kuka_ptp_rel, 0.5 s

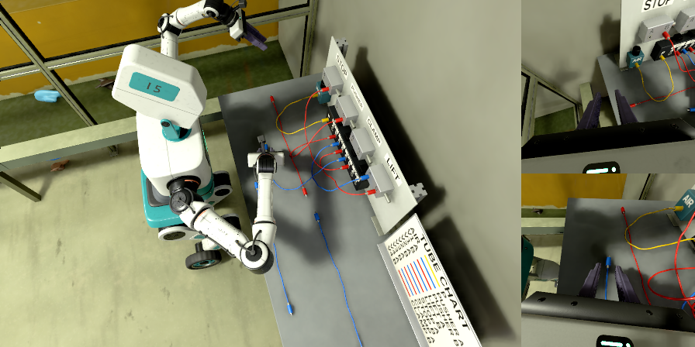R joints 108 55 -99 131 -76 46 -4, 371 -32 912, 14 65 -74, 98 -22 0, 34. L joints 138 78 -94 114 -83 88 29, 462 358 1098, 66 -10 -75, -15 -99 0, 33. Torso joints 231. Base. Camera 226 -708 2109, 8 44 -90, 97 -24 -3

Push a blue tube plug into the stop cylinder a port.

R: PTP_REL {A1 -2.86, A2 -6.77, A3 -4.40, A4 -2.88, A5 -6.47, A6 -5.51, A7 2.56}
R: GRIP(26.9)
L: PTP_REL {A1 0.06, A2 -0.10, A3 0.05, A4 -0.09, A5 0.05, A6 0.09, A7 0.01}
